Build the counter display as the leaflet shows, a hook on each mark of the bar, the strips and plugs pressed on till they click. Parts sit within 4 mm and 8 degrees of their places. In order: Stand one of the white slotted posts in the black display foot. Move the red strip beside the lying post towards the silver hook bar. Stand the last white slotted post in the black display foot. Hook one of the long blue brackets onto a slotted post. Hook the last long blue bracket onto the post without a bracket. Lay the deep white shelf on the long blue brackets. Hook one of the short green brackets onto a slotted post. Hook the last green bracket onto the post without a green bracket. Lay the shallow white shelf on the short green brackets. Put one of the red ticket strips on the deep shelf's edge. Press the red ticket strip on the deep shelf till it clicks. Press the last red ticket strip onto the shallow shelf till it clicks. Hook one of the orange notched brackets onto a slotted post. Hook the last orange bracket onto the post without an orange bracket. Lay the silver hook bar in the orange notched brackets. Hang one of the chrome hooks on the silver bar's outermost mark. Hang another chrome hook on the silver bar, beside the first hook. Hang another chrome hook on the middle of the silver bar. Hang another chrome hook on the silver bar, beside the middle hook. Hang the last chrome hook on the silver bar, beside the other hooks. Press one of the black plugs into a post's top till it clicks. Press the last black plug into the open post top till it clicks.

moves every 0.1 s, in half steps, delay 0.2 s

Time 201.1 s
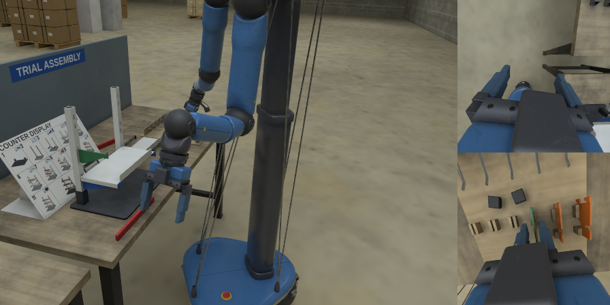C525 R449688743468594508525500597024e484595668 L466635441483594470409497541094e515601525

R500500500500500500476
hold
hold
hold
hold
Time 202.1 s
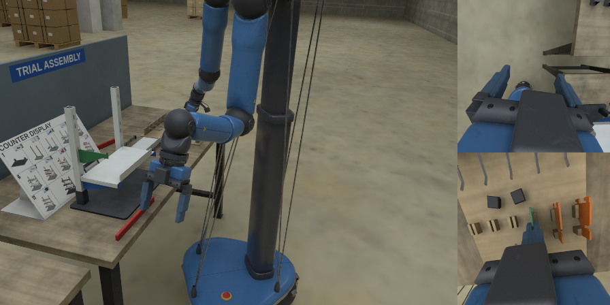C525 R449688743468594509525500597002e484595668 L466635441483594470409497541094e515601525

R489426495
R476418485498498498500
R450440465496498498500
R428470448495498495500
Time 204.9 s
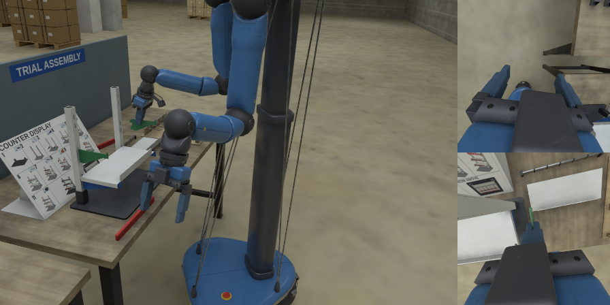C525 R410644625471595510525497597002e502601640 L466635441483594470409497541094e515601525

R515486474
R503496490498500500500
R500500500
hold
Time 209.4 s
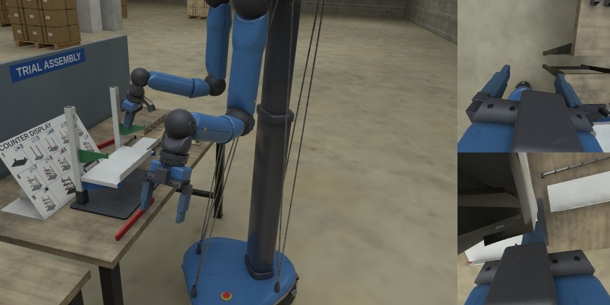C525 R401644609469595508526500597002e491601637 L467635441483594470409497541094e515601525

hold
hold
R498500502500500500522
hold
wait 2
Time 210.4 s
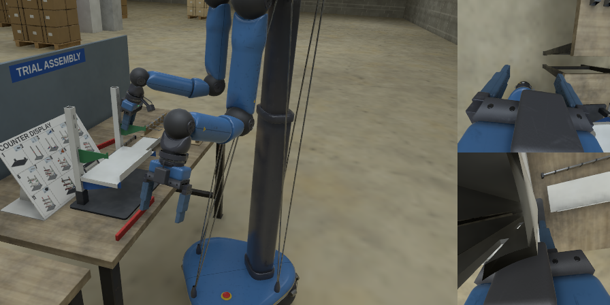C525 R400644610469595508526500596024e491601637 L466635441483594470409497541094e515601525

R523458495
R535446496502498498500
R541448509504492497500
R536466535509480493500
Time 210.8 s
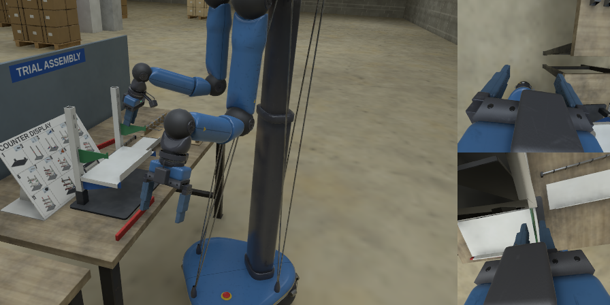C525 R405636609469595509526499597024e492601638 L466635441483594470409497541094e515601525

R529488554511472489500
R523502557512468487500
R519510557512466487500
R515516554512466487500
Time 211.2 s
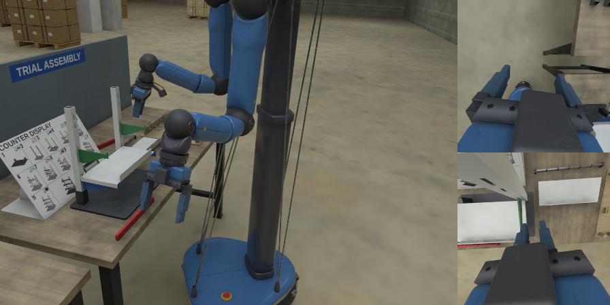C525 R411632617473596510510492599024e497601640 L467635441483594470409497541094e515601525

R514522552510468487500
R512526552510468487500
R510530552508466487500
R507534553506464487500
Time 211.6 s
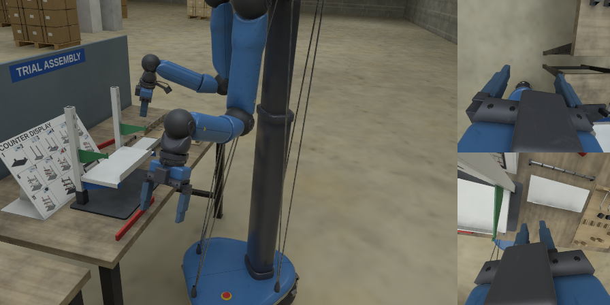C525 R414636629480597511483485597024e501601640 L466635441483594470409497541094e515601525

R507536555505464489500
R505538553505466489500
R505540553504466488500
R505542553504464488500
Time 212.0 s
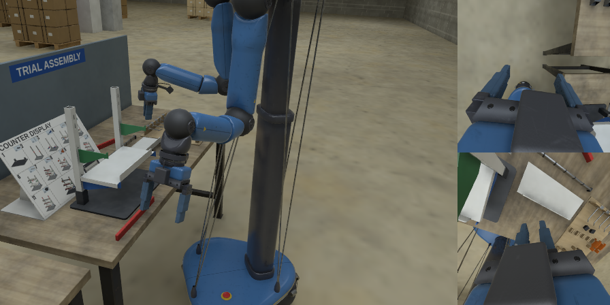C525 R416644640486599510456485589024e503600638 L466635441483594470409497541094e515601525

R505544553501464490500
R503544553499464490500
R503542555499464490500
R501540555499464492500
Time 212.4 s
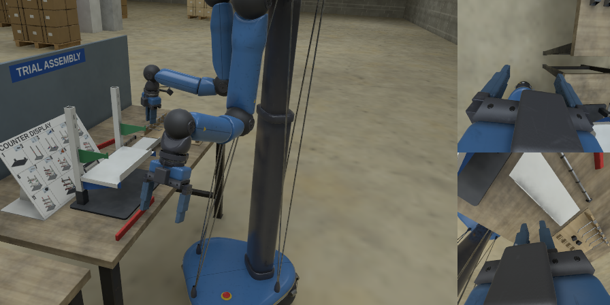C525 R417654652492599508433489573024e502601636 L466635441483594470409497541094e515601525

R501540555499464494500
R503538555497464494500
R505536555497464494500
R505534555497464494500
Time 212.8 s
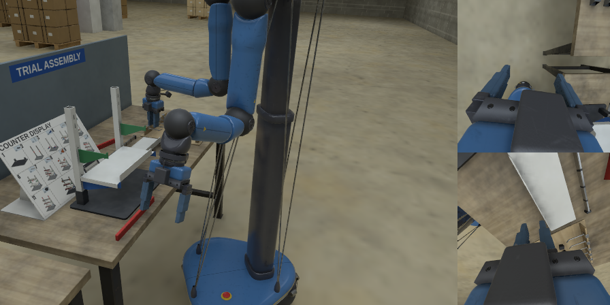C525 R418663664497600505415495552024e496601635 L466635441483594470409497541094e515601525

R503528553497466496500
R502520545496474498500
R502514529496482499500
R500506514
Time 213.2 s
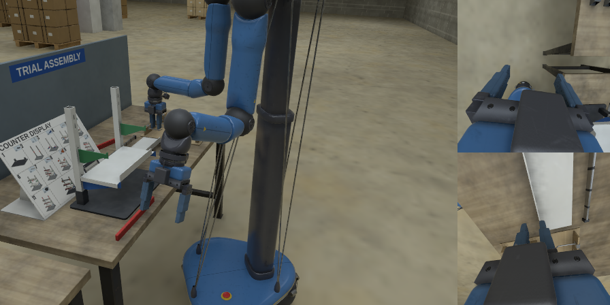C525 R418670677500600500404500527024e488601638 L466635441483594470409497541094e515601525

hold
hold
hold
hold
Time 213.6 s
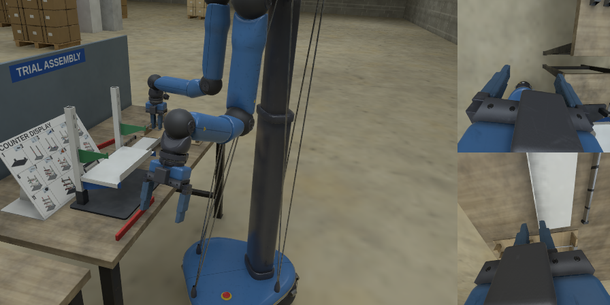C525 R419671678500600499403500523024e487601639 L466635441483594470409497541094e515601525

R496514481500500498503
R489528462
R486534454
R482534453
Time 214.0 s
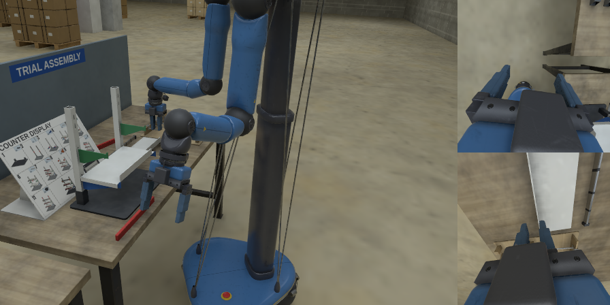C525 R418673676501600500403501523024e487601639 L466635441483594470409497541094e515601525

R482536453500502500495
R482536455
R486536466
R491534479
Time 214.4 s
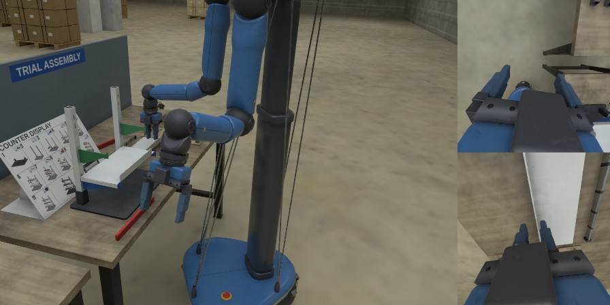C525 R414682665501600500403501524027e486601639 L466635441483594470409497541094e515601525

R495532489
R499530496
R500530500
R500528500
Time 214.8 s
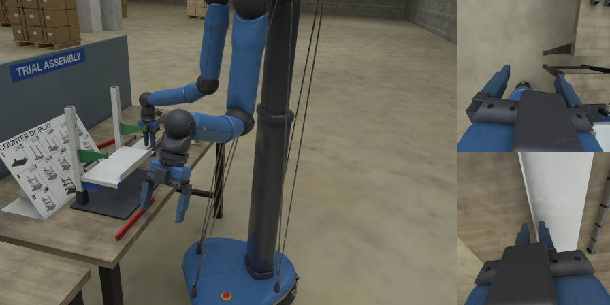C525 R412689661501600500403501524022e483601639 L466635441483594470409497541094e515601525

R500516500
hold
hold
hold
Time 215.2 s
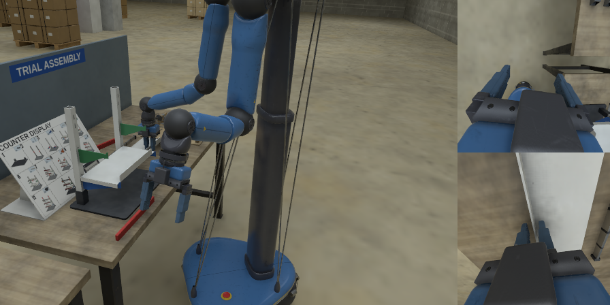C525 R412694661501600500403501524022e481601640 L466635441483594470409497541094e515601525

R500500500502500500478
R500500500
R500500500500500500500
hold
hold
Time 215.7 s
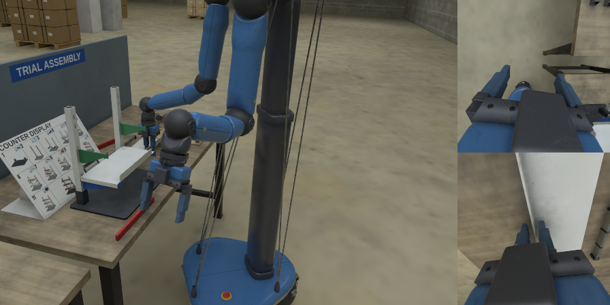C525 R412694661501600500403501524022e481601640 L466635441483594470409497541094e515601525

hold
hold
hold
hold
hold
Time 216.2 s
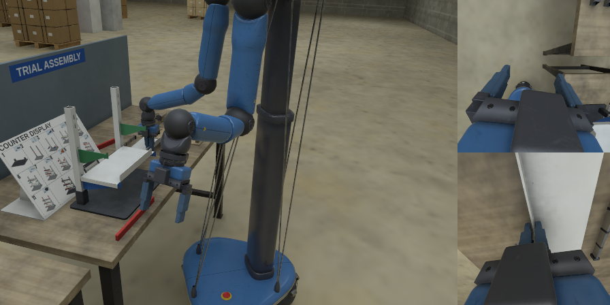C525 R412694661501600500403501524003e481601640 L466635441483594470409497541094e515601525

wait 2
R500478500
R500454500
R496426503
R497408506500502502500
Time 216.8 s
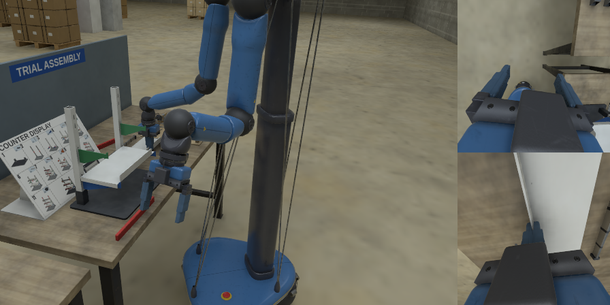C525 R412692661501600500403501524003e482601640 L466635441483594470409497541094e515601525

R491402523499506508500
R487406541500510512500
R484408550500512514500
R485412555500514514500
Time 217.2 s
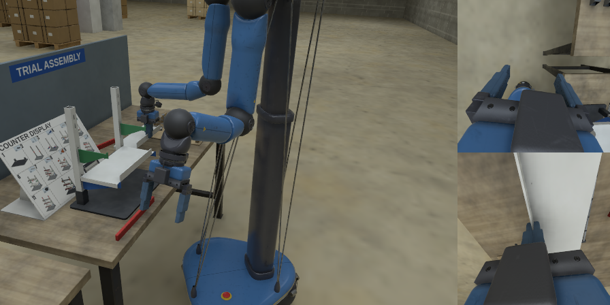C525 R411674663499600500403499526003e487601638 L466635441483594470409497541094e515601525

R485416555500514514500
R485418551500514514500
R487432541500510512500
R491450527501508510500
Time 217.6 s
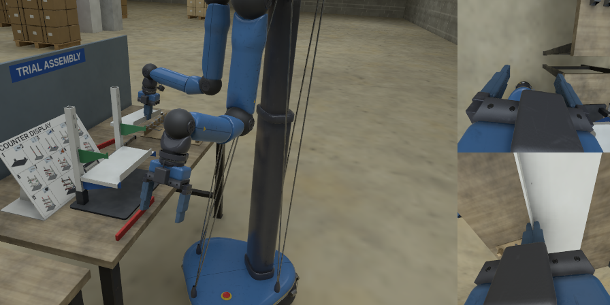C525 R408655675489599500407489536003e487601639 L466635441483594470409497541094e515601525

R496474514
R499490504
hold
hold
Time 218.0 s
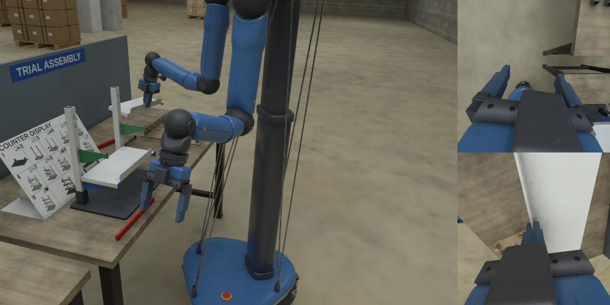C525 R406644681482598501411484542003e485601641 L466635441483594470409497541094e515601525

B496500503
R500496500502500502500 B485501513
B471503527
B458504538
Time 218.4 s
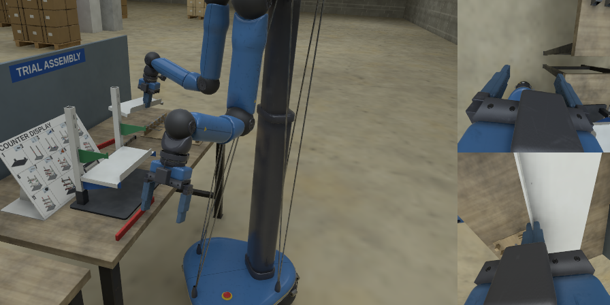C525 R406645681483598501410484541003e485601641 L468635441484594470409497540094e516601525

B449504546
B444503549
B445503549
R498500504 B453503543
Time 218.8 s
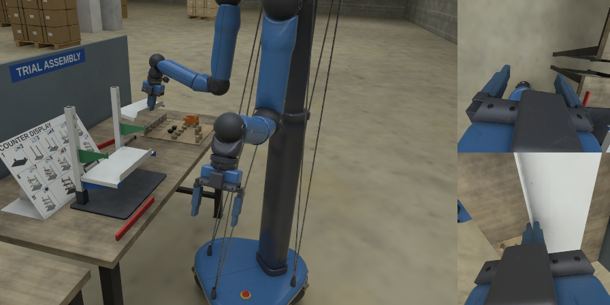C525 R415644669482598499406483529003e496601640 L506635438488594468404497529094e539601528

B464503534
B478502521
hold
hold
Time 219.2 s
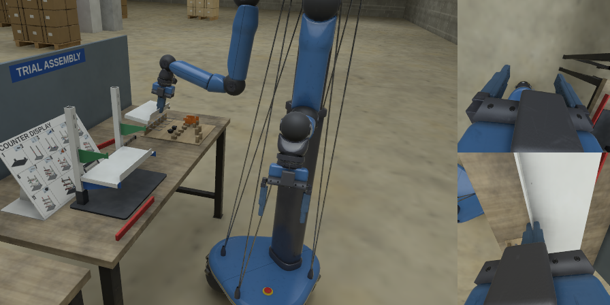C525 R426644661482598496403483518003e511601640 L544635443491594466402497517094e568601535

hold
hold
hold
hold
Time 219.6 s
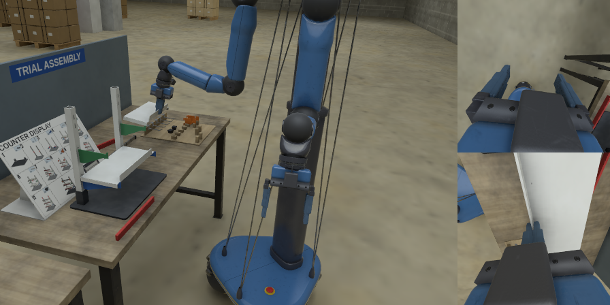C525 R424645659483598497403483517003e512601640 L544635442492594467401497517094e570601536

hold
hold
hold
R514478486502500500500
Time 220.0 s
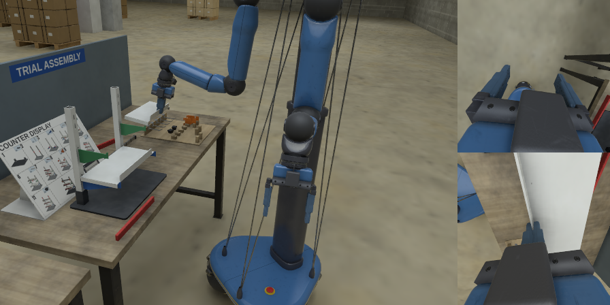C525 R426644660482598496403483518003e512601640 L545635442491594466401497517094e570601536

R532456472504502502500
R540446455508502503500
R538444436508502503500
R530448423507504505500
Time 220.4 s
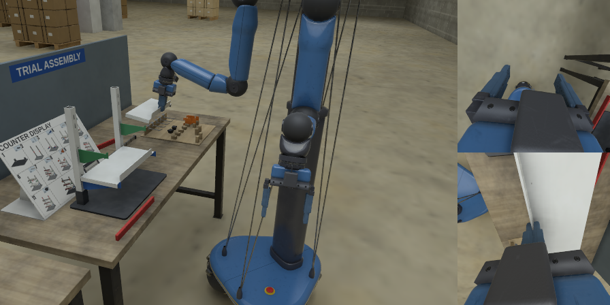C525 R429639656482598499403482518003e515601639 L544635442492594466401497517094e570601536

R517458415507504505500
R502468407507504507500
R490474404505504509500
R480480403505502511500
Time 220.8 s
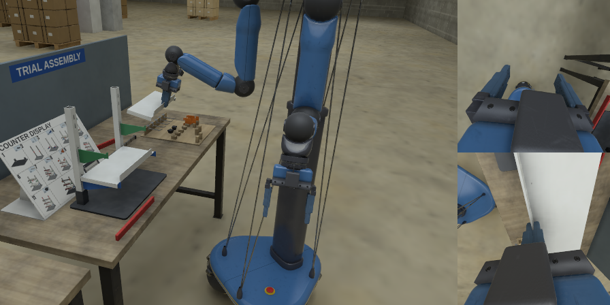C525 R435628639479597507405478520003e522601638 L545635442492594466401497517094e570601536

R474486404502502512500
R470490403500504512500
R466492403500504512500
R460494402500502514500
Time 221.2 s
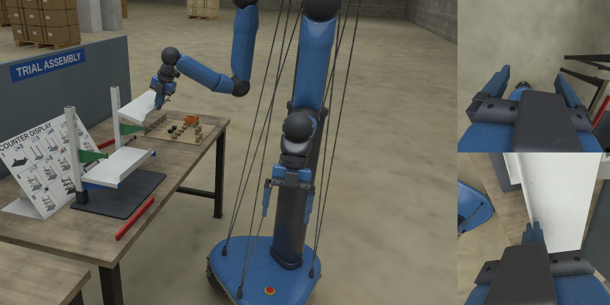C525 R431625618472595511407470522003e517601638 L545635442492594466401497517094e570601536

R459498408498502514500
R465500427498502512500
R474500448499502508500
R485500472497500506500
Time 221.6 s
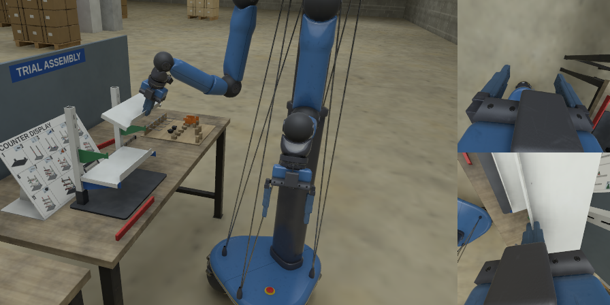C525 R422625597464592512411462524003e508600631 L545635442492594466401497517094e570601536

hold
hold
hold
hold
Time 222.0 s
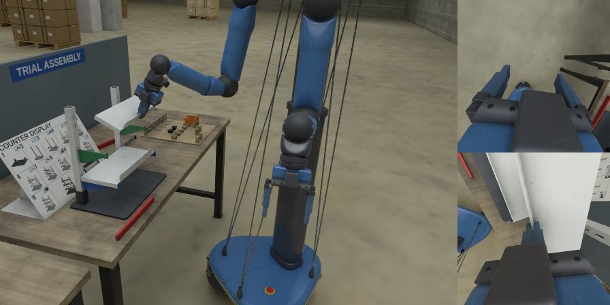C525 R419625592461592511412460525003e505600628 L545635442492594466401497517094e570601536

hold
R496500485499500494500
R492504469494500485500
R486506454491498479500
R485508446489498474500
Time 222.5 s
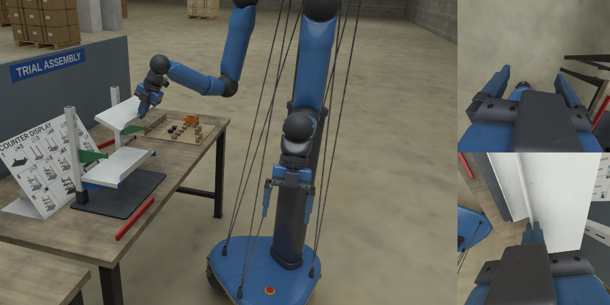C525 R419626591463592510411462525003e503599627 L545635442492594466401497517094e570601536

R485506444487498474500
R485506446487498474500
R484508454489498476500
R480510463490498481500
